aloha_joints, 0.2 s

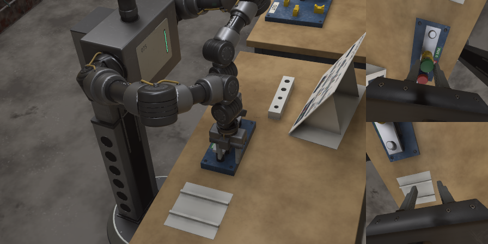R joints 111 26 -114 109 -70 13 -104, 501 -199 181, 0 0 -100, 100 8 0, 50. L joints 111 -5 -108 108 -65 14 117, 410 -22 170, 0 0 -100, -100 -8 0, 33. Torso joints 794. Base. Camera 967 -1171 1304, -41 63 -66, 88 47 -10
[1.929, -0.084, -1.887, 1.885, -1.136, 0.236, 2.041, 0.30, 1.943, 0.462, -1.996, 1.907, -1.226, 0.232, -1.810, 0.45, 0.794, 0.000, 0.000, 0.000]

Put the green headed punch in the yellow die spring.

[1.906, -0.089, -1.901, 1.879, -1.131, 0.212, 2.038, 0.00, 1.942, 0.462, -1.996, 1.907, -1.226, 0.232, -1.810, 0.46, 0.794, 0.000, 0.000, 0.000]
